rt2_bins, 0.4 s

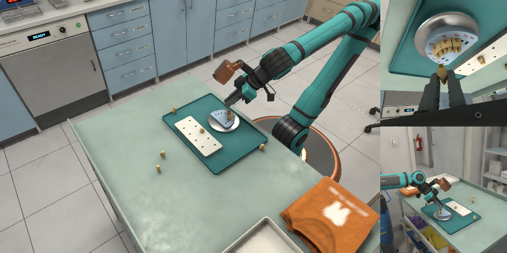R 403 -148 95, 39 -47 -79, 78 63 2, 14. Camera 1004 286 732, -47 -50 -72, -72 69 -1

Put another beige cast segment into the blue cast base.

0 128 125 126 128 128 125 254
